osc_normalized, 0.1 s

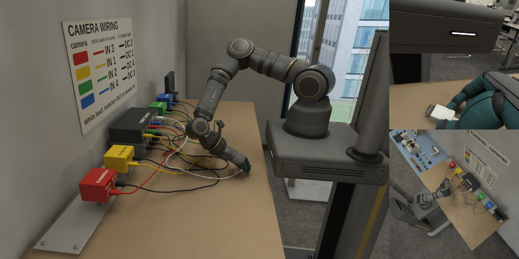R 256 78 12, -36 -44 -82, -78 63 0, 7, tips 14 25 104, 14 52 105, 5 37 57. Base. Camera 313 860 495, 13 -90 -41, -99 -14 1

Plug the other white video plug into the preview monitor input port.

[0.000, 0.000, 0.000, 0.000, 0.000, 0.000, 1.00, 0.000, 0.000, 0.000, 0.000, 0.000, 0.000, 0.000, 0.000, 0.000, 0.000, 0.000, 0.000]
